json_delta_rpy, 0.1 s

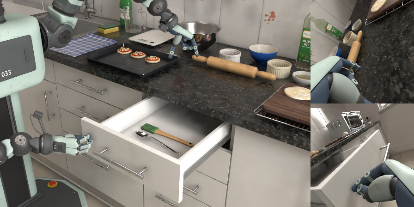R 398 50 779, 0 98 -21, 100 0 0, 0, tips 11 42 101, 17 36 103, 3 42 105, -10 42 102. L 490 441 966, 0 0 -100, -64 -77 0, 61, tips 13 10 103, 13 -89 104, 5 -37 62, -8 -34 55. Camera 1155 -563 1391, -55 70 -46, 78 62 0

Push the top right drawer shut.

{"right": {"position": {"x": -0.7, "y": 5.6, "z": 0.0}}}
